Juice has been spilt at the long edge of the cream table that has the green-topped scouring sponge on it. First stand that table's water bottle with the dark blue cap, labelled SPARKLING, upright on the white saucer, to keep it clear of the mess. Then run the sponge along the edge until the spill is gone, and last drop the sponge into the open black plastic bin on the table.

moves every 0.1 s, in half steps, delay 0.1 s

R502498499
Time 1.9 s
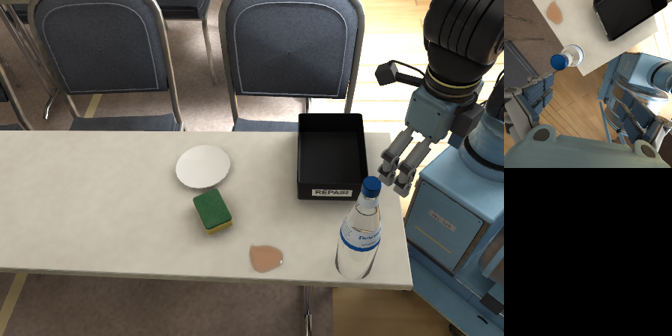C553 R554637355500600500576500565120

R505490497500498500500
R510478498500494500475
R509466496500488500500
R501460493500482500500
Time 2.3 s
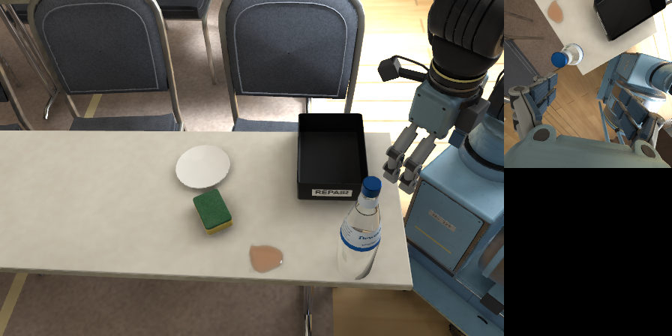C553 R555634355500600500574500567102

R481468489500478500500
R457488485500476500500
R437508484500478500500
R428520483500480500500
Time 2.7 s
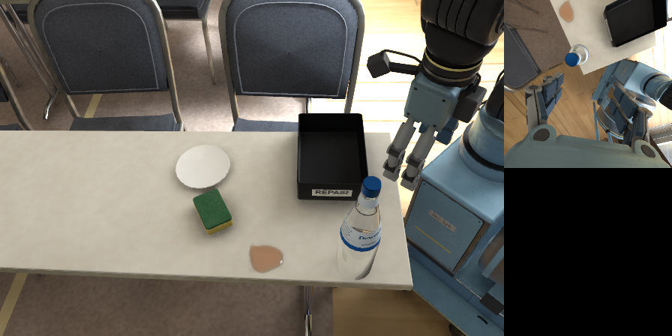C553 R550629353500600499563500578095

R436520486501484502500
R452516487501488502500
R474508492501492502500
R489504496
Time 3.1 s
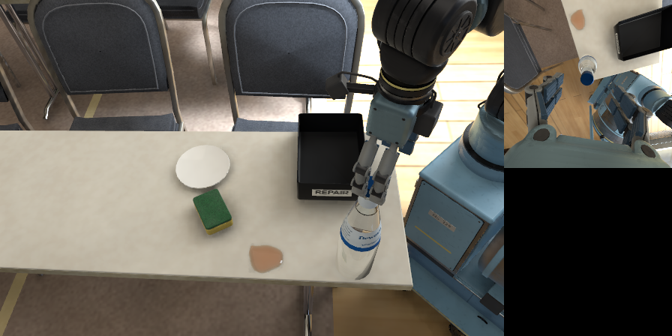C553 R538633351500600500554500584095

hold
hold
hold
hold
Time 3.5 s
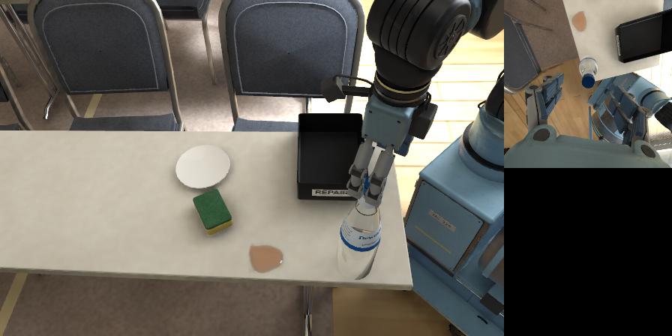C553 R537633350500600500553500585095

R503498496
hold
R503498496
hold
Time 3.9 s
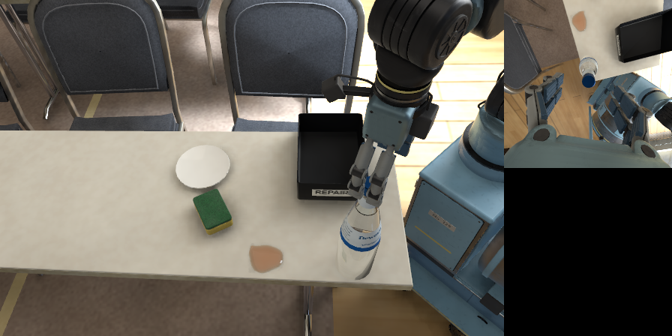C553 R538633350500600500554500584095

hold
R501502497
R501510497
R500524500
